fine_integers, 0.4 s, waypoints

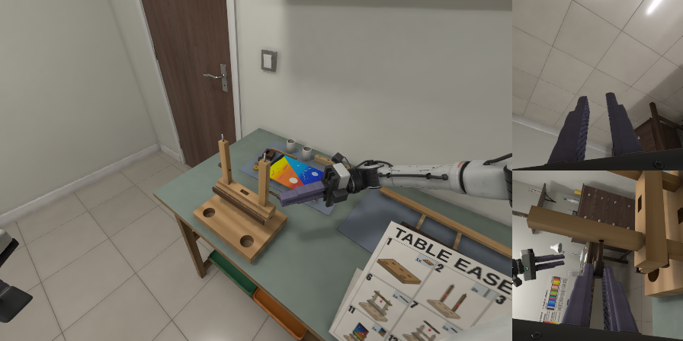R 484 -232 957, 13 98 -14, 8 -16 -98, 13. L 386 307 1013, 27 36 -89, -92 36 -13, 24. Base. Head -20 40. Camera 150 -29 1380, 72 -26 -64, -34 -94 0
48422,-23220,95708,-17185,259,-1711,1275,38645,30739,101287,-15495,22052,1965,2351,0,0,0,-3497,6972

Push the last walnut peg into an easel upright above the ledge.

49138,-22813,95678,-17099,169,-1669,33,38646,30738,101282,-15494,22053,1967,2350,5,3,1,-3472,6981
